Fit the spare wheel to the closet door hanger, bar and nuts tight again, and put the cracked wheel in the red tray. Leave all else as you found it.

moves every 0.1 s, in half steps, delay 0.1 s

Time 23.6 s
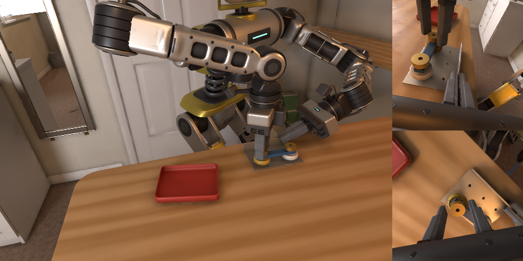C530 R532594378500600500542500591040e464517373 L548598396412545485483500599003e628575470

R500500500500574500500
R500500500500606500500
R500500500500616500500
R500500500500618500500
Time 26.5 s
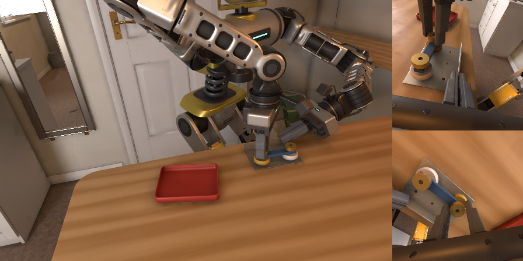C530 R532594378500600500457500410027e471501378 L548598396412545485483500599003e628575470

R500500500500500500496
hold
R500500500500500500496
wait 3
R500500500500500500505
hold
hold
R500500500500474500500
R500500500500430500500
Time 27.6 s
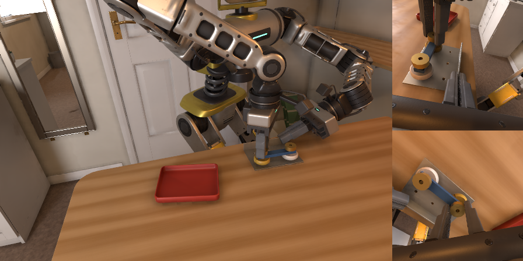C530 R532594378500600500460500408025e471501378 L548598396412545485483500599003e628575470

R500500500500400500500
R500500500500392500500
R500500500500392500500
R500500500500392500500
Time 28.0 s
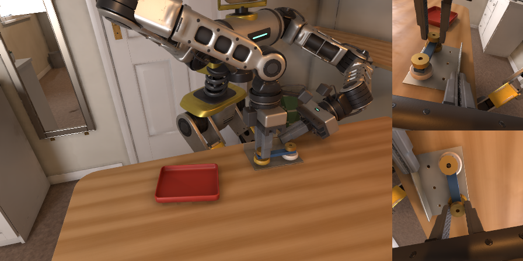C530 R532594378500600500532500405025e469505376 L548598396412545485483500599003e628575470

R498500500500390500500
R498500500500390500500
R500500500500392500500
R500500500500392500500
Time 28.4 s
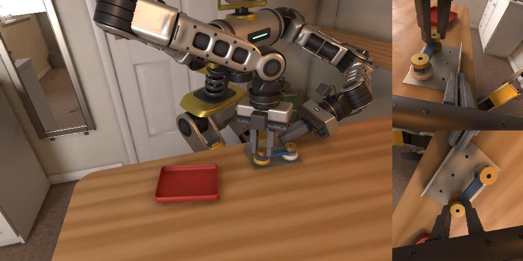C530 R532594378500600500592500461025e466509375 L548598396412545485483500599003e628575470

R500500500500390500500
R500500500500390500500
R500500500500390500500
R500500500500390500500
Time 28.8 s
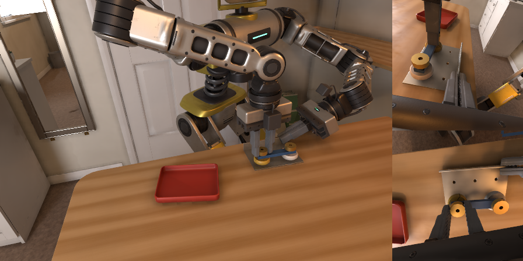C530 R532594378500600500591500542025e465512374 L548598396412545485483500599003e628575470

R500500500500392500500
R500500500500416500500
R500500500500460500500
hold
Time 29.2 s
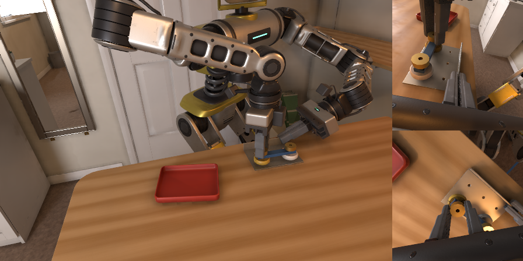C530 R532594378500600500543500590025e464515373 L548598396412545485483500599003e628575470

hold
R500498500
R500496500
hold
hold
R500500500500500500514
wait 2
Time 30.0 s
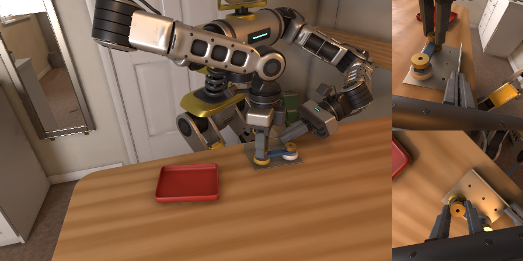C530 R532594378500600500543500591039e464515373 L548598396412545485483500599003e628575470

hold
hold
R500500500500522500500
R500500500500570500500
R500500500500604500500
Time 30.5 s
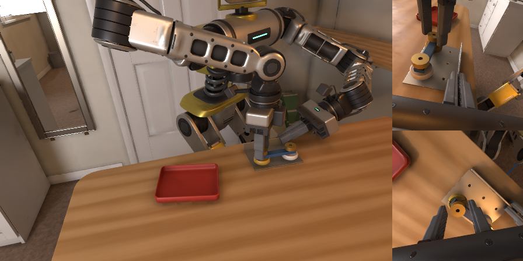C530 R532594378500600500549500587039e464514374 L548598396412545485483500599003e628575470

R500500500500614500500
R502500500500616500500
R500500500500618500500
R500500500500618500500
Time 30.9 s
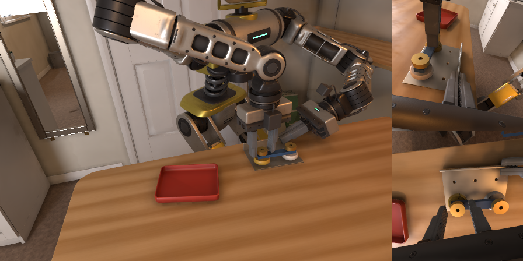C530 R532594378500600500597500522039e466511375 L548598396412545485483500599003e628575470

R500500500500616500500
R500500500500616500500
R500500500500618500500
R500500500500618500500
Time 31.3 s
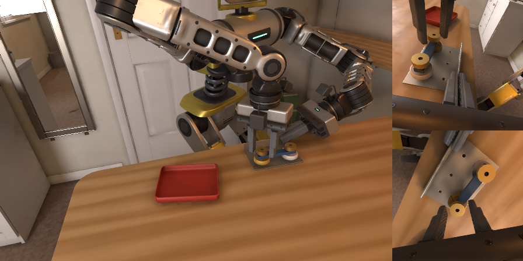C530 R532594378500600500578500438039e468506376 L548598396412545485483500599003e628575470

R500500500500616500500
R500500500500616500500
R500500500500616500500
R500498500498594500500
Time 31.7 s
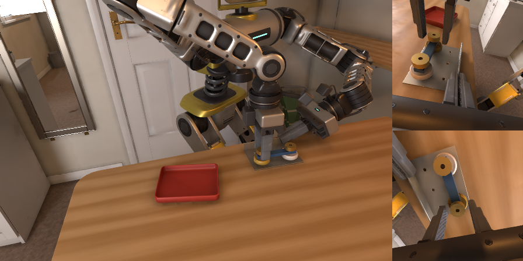C530 R532594378500600501500501400039e471501379 L548598396412545485483500599003e628575470

R500500500500548500500
R500500500
hold
hold
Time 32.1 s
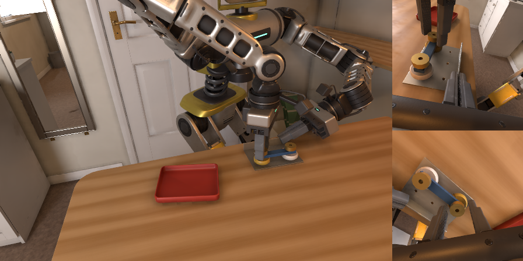C530 R532594378500600501457500410039e473497380 L548598396412545485483500599003e628575470

hold
R500500500500500500496
hold
R500500500500500500496
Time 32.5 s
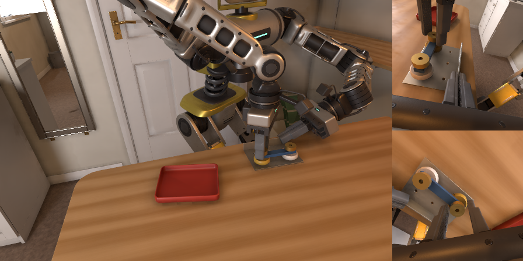C530 R532594378500600501457500409035e473497380 L548598396412545485483500599003e628575470

hold
R500500500500500500496
hold
R500500500500500500496
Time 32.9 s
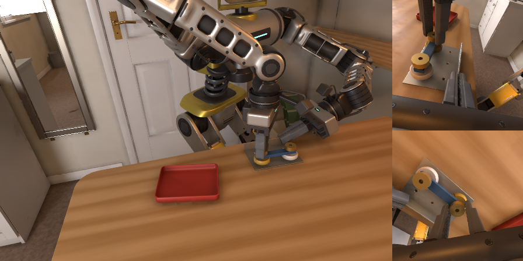C530 R532594378500600501457500409027e473497380 L548598396412545485483500599003e628575470

hold
R500500500498500500496
hold
R500500500500500500500
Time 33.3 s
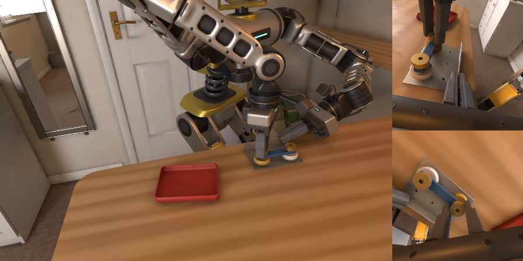C530 R532594378500600500457500410025e473497380 L548598396412545485483500599002e628575470

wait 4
R500500500500478500500
R500500500500436500500
R500500500500404500500
R500500500500392500500
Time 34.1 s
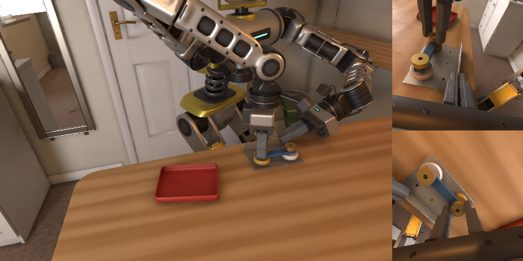C530 R532594378500600500479500402025e472499379 L548598396412545485483500599002e628575470

R500500500500390500500
R500500500500390500500
R500500500500392500500
R500500500500392500500
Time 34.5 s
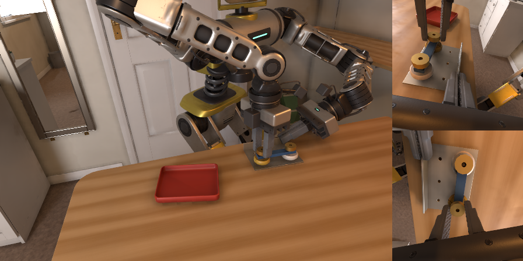C530 R532594378500600500558500419025e468505377 L548598396412545485483500599003e628575470

R500500500500390500500
R500500500500390500500
R500500500500392500500
R500500500500392500500
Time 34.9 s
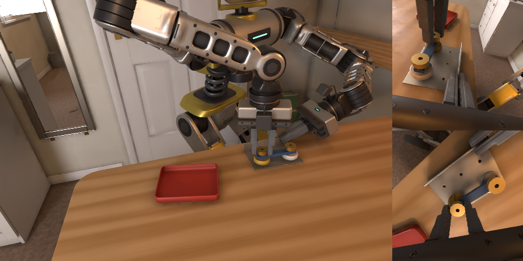C530 R532594378500600500599500489025e466509375 L548598396412545485483500599003e628575470

R500500500500390500500
R500500500500390500500
R500500500500392500500
R500500500500412500500
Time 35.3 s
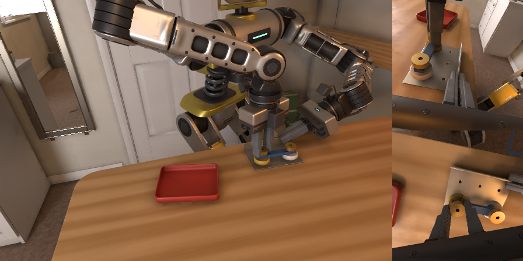C530 R532594378500600500575500566025e465512374 L548598396412545485483500599003e628575470

R500500500500456500500
R500500500500488500500
hold
hold
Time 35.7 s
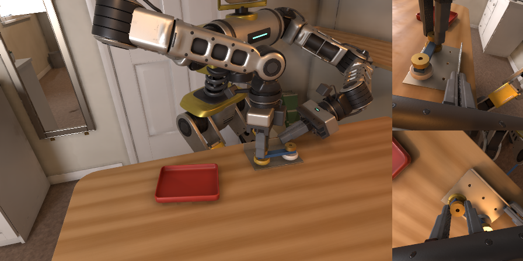C530 R532594378500600500542500591025e464514374 L548598396412545485483500599003e628575470

R500498500
R500496500
hold
hold
R500500500500500500515
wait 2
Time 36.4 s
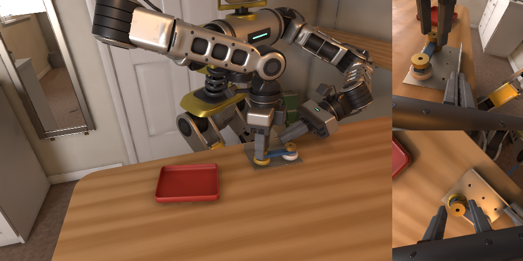C530 R532594378500600500542500591040e464513374 L548598396412545485483500599003e628575470

hold
hold
R500500500500526500500
R500500500500574500500
R500500500500606500500
